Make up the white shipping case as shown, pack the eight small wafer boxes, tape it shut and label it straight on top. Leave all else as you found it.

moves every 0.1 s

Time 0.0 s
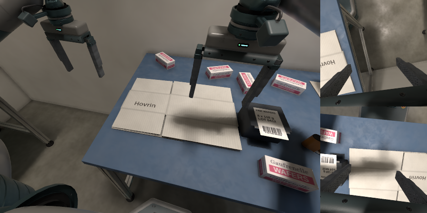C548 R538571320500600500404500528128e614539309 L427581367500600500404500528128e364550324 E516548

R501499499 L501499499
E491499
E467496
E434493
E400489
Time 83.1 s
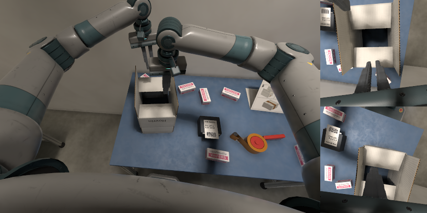C558 R507628350499600500400499492000e588572329 L485628387511599492402510482012e410578344 E508558

R541501536 L486494486488487487504
R539503540 L486494486488487487500
R535508541e514496496 L486494486489488487504
R523522539 L487494487489488487500e474511486
R512535534 L487494488489488487505
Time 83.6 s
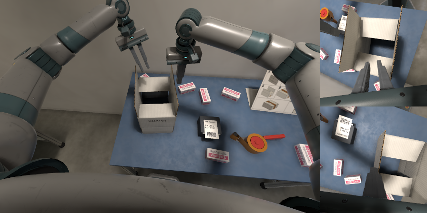C558 R522631366499600500400499492000e597570327 L480626382532593480410523462020e398583338 E508558

R503532522 L487496487488487487500
L486498487488487487505
R499506502 L486500486488487487500
L486500486489488487505
L487500487489488487500
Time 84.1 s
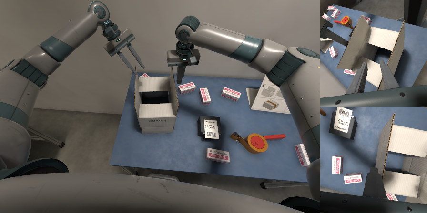C558 R522639372500600500400500492000e595574327 L474625377553581473424530442035e387588330 E508558

L487499488489488487505
L487499489489488487500
L487499489489488487505
L487499489489488487500
L487499489489488487505
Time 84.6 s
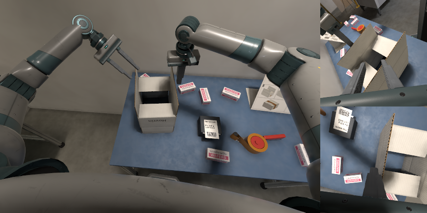C558 R522639372500600500400500493000e595574327 L468625373571565473442532425045e377594319 E508558

L486499489489487487500
L487499490489487487503
L491502492489488487500
L497505494489488487503
L502509495489488487500
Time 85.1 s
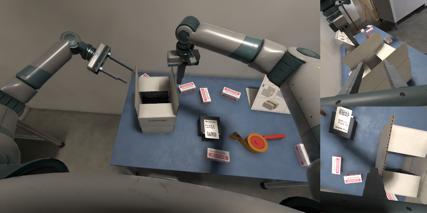C558 R522639372500600500400500493000e595574327 L464626370586546478463528412056e369600308 E508558

L504510496489488487504
L504510495489488487500
L503509495489488487503
L502509495489487487500
L502509496489487487503
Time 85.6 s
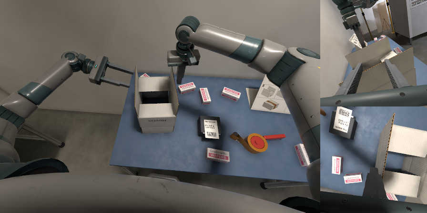C558 R522639372499600500400500493000e595574327 L464630369596526488483518403063e367608297 E508558

L502510497489487487500
L502510497489488487504e502519478
L501510498489488488500
L501510498490488488500
L500507498493491492500
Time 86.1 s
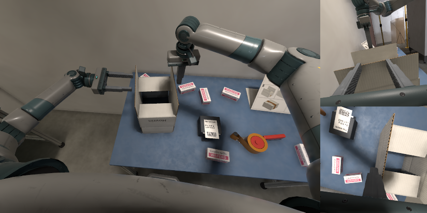C558 R522639372499600500400500493000e595574327 L465635368600508503503504400070e367616287 E508558

L501503498496495495500
L501500499
hold
hold
hold
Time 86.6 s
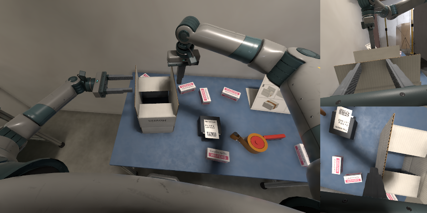C558 R522639373500600500400500493000e595574327 L465636368600503507507500400070e367618284 E508558

hold
hold
L502498498
R502499498
hold
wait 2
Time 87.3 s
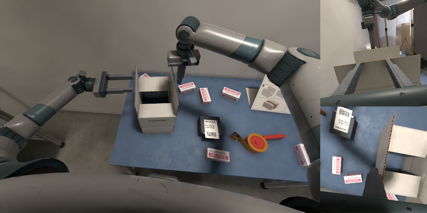C558 R523639372500600500400500493000e595574327 L465636368600503507507500400070e367618285 E508558

hold
R494499498 L508499499
R487499498 L515499499
R482499498 L521499499
R481500498 L521500500
R481501498 L521501499
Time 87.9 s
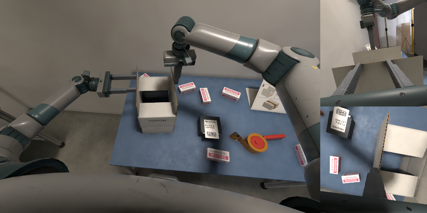C558 R518639372500600500400500493000e591574328 L470636369600503508508500400070e370620286 E508558

R481503498 L521503499
R481505497 L522505499
R480507497 L523507499
R479510497 L523509499
R480512497 L522511500
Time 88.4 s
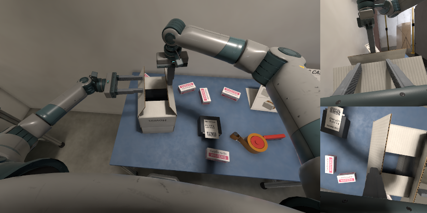C558 R510641372500600500400500493000e584576330 L478638369600504508508500400070e374623288 E508558

R482514497 L520513500
R484516497 L518515500
R486518497 L517517500
R487519498e487508500 L515519500
R490520498 L513520499
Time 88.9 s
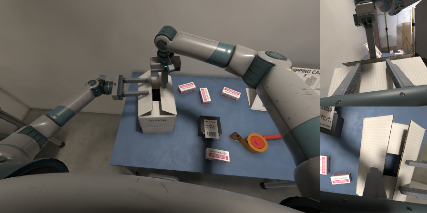C558 R504647371500600500400500493000e579579331 L484644370600503508508500400070e380627289 E508558

R492520498 L511520499
R494519498 L508519499
R496517498 L506517499
R498514498 L504515499
R499512498 L504512498
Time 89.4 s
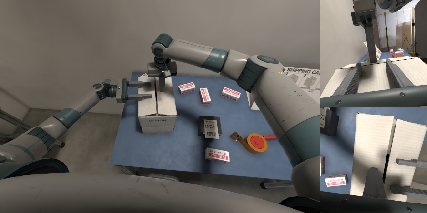C558 R501654371500600500400500493000e576583330 L487651370600503507507500400070e384630290 E508558

L502509499
R501505498
hold
hold
R502504498 L501503498
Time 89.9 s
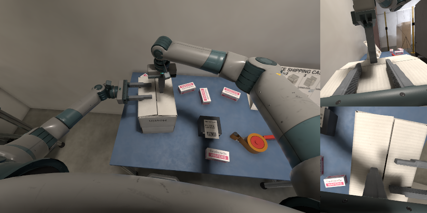C558 R500656371499600501400499493000e575584330 L488653370600503507507500400070e385631290 E508558

R501506498 L502504498500500502500
R502507498
R502506498 L504502498
L508501499
L515501499
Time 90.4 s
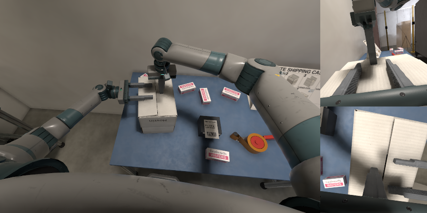C558 R500657371499600501400499493000e575585329 L489653370600504507507500400070e386631290 E508558

L520501500
L522502500
L522502501
R501501498 L521502500
L515502500
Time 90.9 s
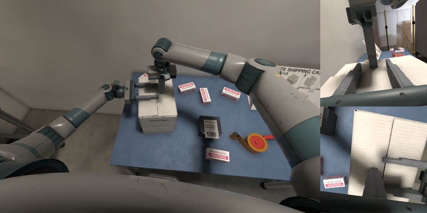C558 R500658371499600501400500493000e575585329 L497654371600504507507500400070e390633292 E508558

L509503499
L504504499500500500500
hold
L501503499
hold
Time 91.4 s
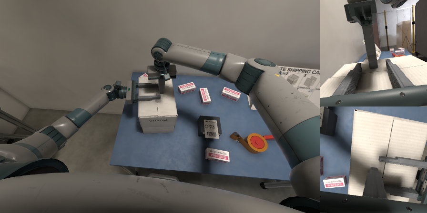C558 R500658371500600501400500493000e575585329 L499655371600504507507500400070e392634292 E508558

hold
hold
R501498498
R501496498 L500503499
R502494499
R503489500 L500504499
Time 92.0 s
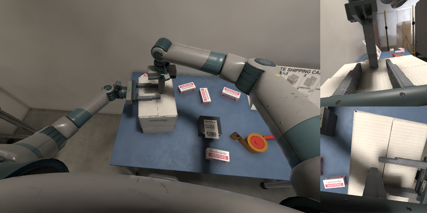C558 R500657371500600500400500492000e575585329 L499655371600503507507500400070e392634292 E508558

R507475501
R515462500500501500514
R532467495499505501507
R548483488498511502500e548494490
R559498483497515503505 L501503499
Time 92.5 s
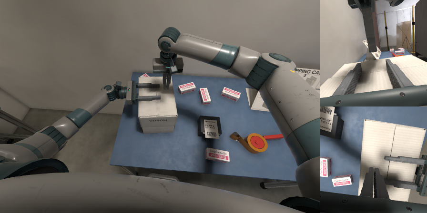C558 R507647370499600500400499495004e585580329 L499655371600503507507500400070e393634292 E508558

R563504482496516503509
R564505481495517503500
R564506482495517503504
R564506482496517503500e556504469
R564506481496517503504
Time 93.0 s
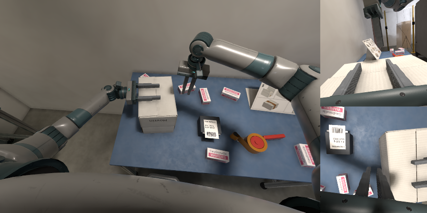C558 R535649363493600496403495522017e609583318 L498655371600503507507500400070e392634293 E508558

R564506481496517503500
R565506481496517503505
R565507481496516503500
R565508482496516503504
R564507483496517503500
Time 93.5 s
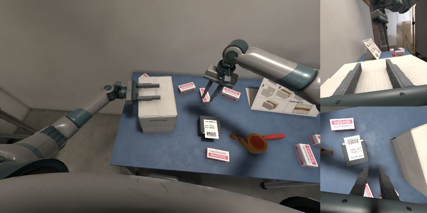C558 R561652356487599493411492545030e631584301 L498655371600503507507500400070e392634293 E508558

R563507483496517502505e538494460
R562507482496517502500 Le499498503
R560510480496517503505
R559512478496518503500
R559514477496518503505
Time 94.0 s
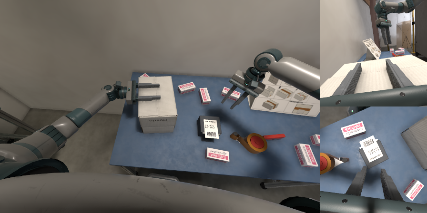C558 R587656348481598491425492566040e646581283 L498655371600503507507500400070e391633293 E508558

R560515477496518503500
R560516477496518503505
R559517478496518503500
R558517478496518503505
R558516478496518503500
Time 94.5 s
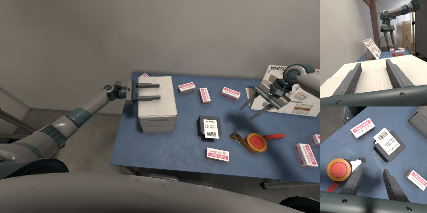C558 R611663339474596491445493583055e655580266 L498655371600503507507500400070e391633293 E508558

R558516478496518503505
R559516479497518503500e510493474
R559517479497518502505
R559517480496518502500
R558516481496518502505
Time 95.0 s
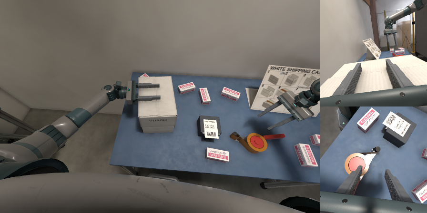C558 R636670331468594493469496595065e659578255 L498655371600504507507500400070e391633294 E508558

R559515480496518503500
R557513480497517503500
R541509484498513502500
R522504491499507500500
hold
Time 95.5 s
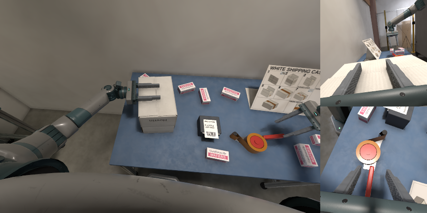C558 R656675324462593497490499599070e659579251 L498655371600504507507500400070e391633294 E508558

hold
hold
hold
hold
R498499500
R498499501
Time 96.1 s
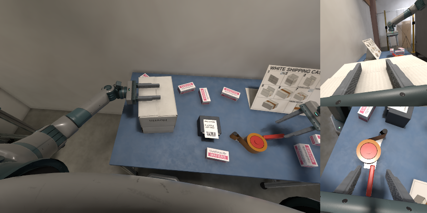C558 R656675324463593497490500599070e659579251 L498655371600504507507500400070e391633294 E508558

hold
hold
hold
R499517499500500500494
R500534499500500500488
R500549498
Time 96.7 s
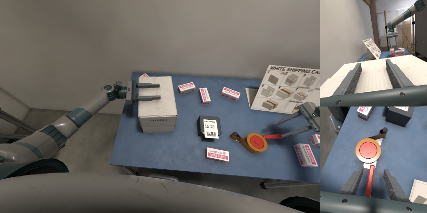C558 R656680325463593497490500599058e658581253 L498655371600504507507500400070e391633294 E508558

R500553498500500500494e484529521
R500554499
R499552500
R497542500
R495530499500500499496
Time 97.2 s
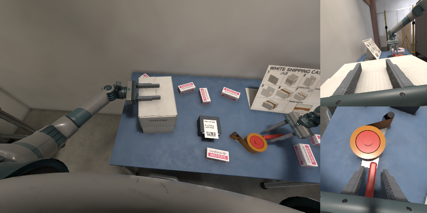C558 R656702324462593496490500599052e651594261 L498656371600504507507500400070e391633293 E508558

R494520498
R494515498
R494515498
R495514498
R496510499
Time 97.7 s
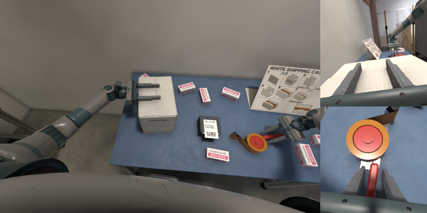C558 R654710324463593496490500599048e648599264 L498656371600504507507500400070e391633294 E508558

R497505500500500499503
hold
R499499499500500500460
R499498499500500500460
R499498499500500500460
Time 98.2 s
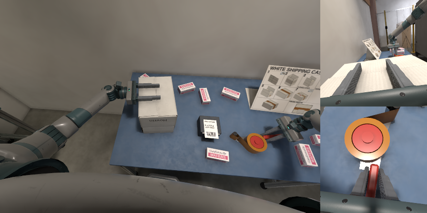C558 R654711324463593496490500599022e647600264 L498656371600504507507500400070e391633294 E508558

R499499500500500500490
R499499500500500500490
R499499500501500500490
hold
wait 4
R499495500
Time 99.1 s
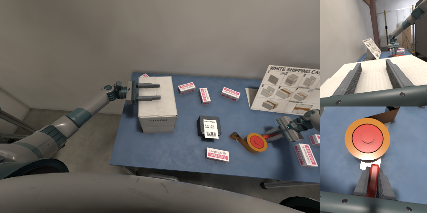C558 R654711324463593496490500599022e647600264 L498656371600504507507500400070e391633294 E508558

R499491500
R499487499
R499483498
R498470498499500501500
R499454499
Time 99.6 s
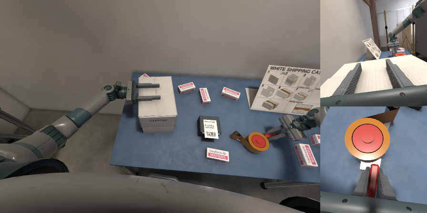C558 R654705324464593497490499599022e650597260 L498655371600504507507500400070e391633293 E508558

R499442499e521465484
R500439499
R500440499
R500443498
R499458499
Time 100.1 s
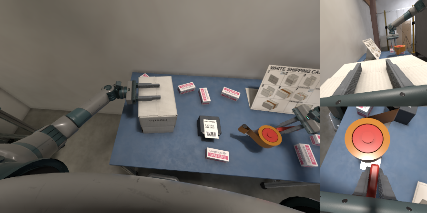C558 R654684324464593497490500599022e658582253 L498655371600504507507500400070e391633294 E508558

hold
R498491499
hold
hold
hold
R493491503500494503500
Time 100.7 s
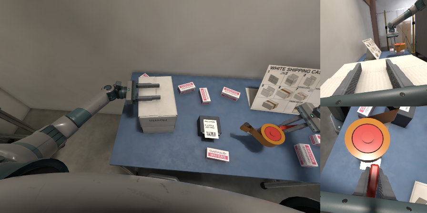C558 R654678324464593497490500599022e659579251 L498655371600504507507500400070e391633294 E508558

R488485507500487504500
R483480510500482504500
R482479510500480504500
R481478509500480504500
R482478508501480504500
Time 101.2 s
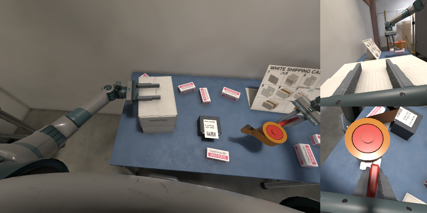C558 R649672327462592488467498594022e658580257 L498655371600503507507500400070e391633293 E508558

R482479508501481504500
R482479508500481504500
R482479508500480504500e493497523
R481479509500480503500
R480479510501480504500
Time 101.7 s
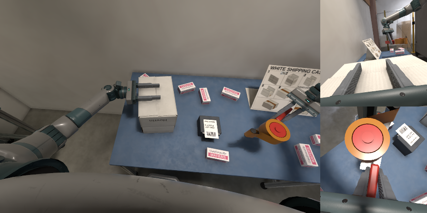C558 R642664331462590479442495581022e656579264 L498655371600503507507500400070e391633293 E508558

R477480511502481506500
R476479511503481507500
R475479511503481507500
R474479511503481507500
R474480510502481507500
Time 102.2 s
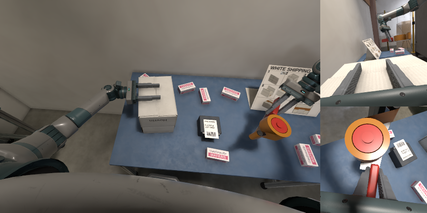C558 R633656336462588472422486561022e653578271 L498655371600504507507500400070e391633293 E508558

R474480510502480507500
R475479511503480507500
R475479512503480507500
R476479511503481507500
R476479511503481507500
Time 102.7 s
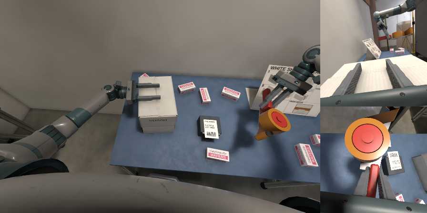C558 R623649341463586466410475535022e649578279 L498655371600503507507500400070e391633293 E508558

R476480511503481507500
R474480513504481507500
R471480515506482508500e488496521
R469480515507483509500
R468480515507483510500
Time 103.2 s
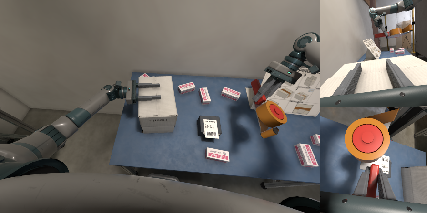C558 R612641346463585463407464508022e645577287 L498655371600503507507500400070e391633293 E508558

R468480515507483510500
R468481516507482510500
R468480516508483510500
R468480516508483510500
R467480516508483510500
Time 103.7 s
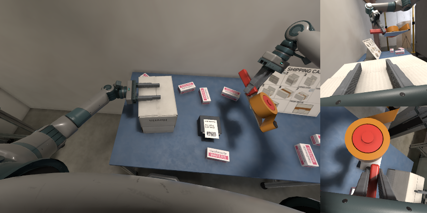C558 R599633353460584463415451480022e640576294 L498654371600503507507500400070e391633293 E508558

R468482516507483509500e482493522
R477487511505488507500
R487492506
hold
hold
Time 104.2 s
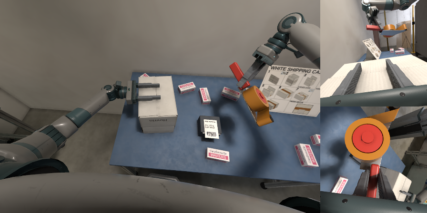C558 R591629358458583463425446463022e636575299 L498655371600503507507500400070e391633293 E508558

R500498499499500499500
hold
R494495502501497501500
R485490506504491504500
R474485511507487508500
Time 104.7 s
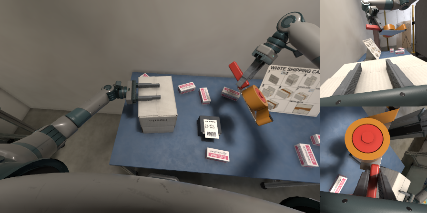C558 R589629359458583464427445460022e635575300 L498655371600503507507500400070e391633293 E508558

R466482515509486510500
R462482517511487511500e484499515
R460483518512488512500
R461484519513488512500
R461484519513488512500
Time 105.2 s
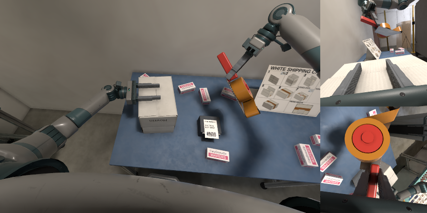C558 R574623366451581468446443438022e630576305 L498655371600503507507500400070e391633293 E508558

R461483519513489512500
R460483519513489512500
R460483518513488512500e481502515
R460483518513488512500
R460483517513488512500
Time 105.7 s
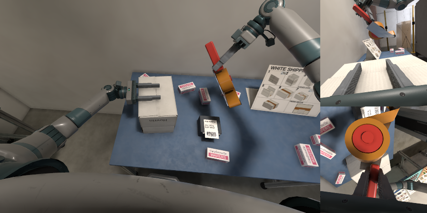C558 R560617373443578474466449421022e623577311 L498655371600503507507500400070e391633293 E508558

R460483517513488512500
R459484518513490512500
R458485519513492513500e477504513
R456485519514494513500
R455486519514495513500
